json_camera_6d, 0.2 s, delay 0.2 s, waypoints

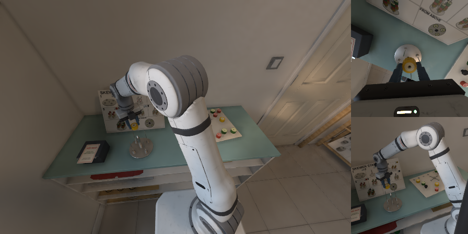R -236 44 662, 1 72 69, 80 -42 43, 38. Base. Camera 671, 0 -73 -69
{"arm": {"position": [-0.236, 0.044, 0.662], "rotation": [-0.603, -0.548, 0.579, 0.797, -0.420, 0.433], "gripper": 0.038}, "base": [0.000, 0.000, 0.000]}

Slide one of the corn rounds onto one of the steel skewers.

{"arm": {"position": [-0.258, 0.052, 0.670], "rotation": [-0.600, -0.552, 0.579, 0.800, -0.415, 0.433], "gripper": 0.000}, "base": [0.000, 0.000, 0.000]}
